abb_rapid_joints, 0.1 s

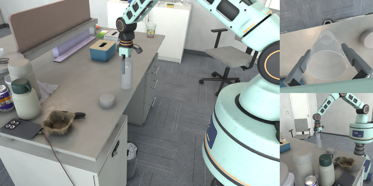R joints 24 57 -5 79 6 45 -32, 606 -302 116, 0 0 -100, 0 100 0, 79. Torso joints 180. Camera 295 615 613, 20 -80 -56, -96 -27 5
MoveAbsJ [24.4,56.6,-5.4,79.1,6.4,44.6,-31.9], vmax, fine, tool0;
g_MoveTo 79.2;
Set_torso [180.0];

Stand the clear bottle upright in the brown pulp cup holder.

MoveAbsJ [24.4,56.6,-5.4,79.3,6.4,44.4,-31.9], vmax, fine, tool0;
g_MoveTo 56.0;
